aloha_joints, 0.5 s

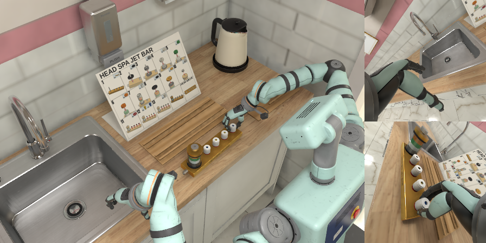R joints 98 73 -77 121 100 -57 40, 485 -108 46, -1 0 -100, 64 77 0, 17, tips 9 24 104, 20 53 105, 5 54 105. L joints 133 125 -77 114 136 -125 83, 356 478 272, 0 1 -100, -91 -42 -1, 81, tips 13 10 103, 18 -89 104, 3 -90 105. Torso joints 179. Base. Camera -89 690 1118, 50 -46 -73, -68 -73 -1
[2.315, 2.178, -1.337, 1.998, 2.379, -2.183, 1.453, 1.00, 0.013, 0.010, 0.103, 0.018, -0.089, 0.104, 0.003, -0.090, 0.105, 1.705, 1.272, -1.349, 2.111, 1.744, -0.998, 0.705, 0.22, 0.009, 0.024, 0.104, 0.020, 0.053, 0.105, 0.005, 0.054, 0.105, 0.179, 0.000, 0.000, 0.000]

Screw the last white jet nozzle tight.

[2.316, 2.179, -1.337, 1.998, 2.378, -2.182, 1.451, 1.00, 0.013, 0.010, 0.103, 0.018, -0.089, 0.104, 0.003, -0.090, 0.105, 1.755, 1.255, -1.391, 2.174, 1.584, -1.100, 1.122, 0.03, 0.018, 0.047, 0.095, 0.018, 0.045, 0.102, 0.005, 0.043, 0.100, 0.179, 0.000, 0.000, 0.000]
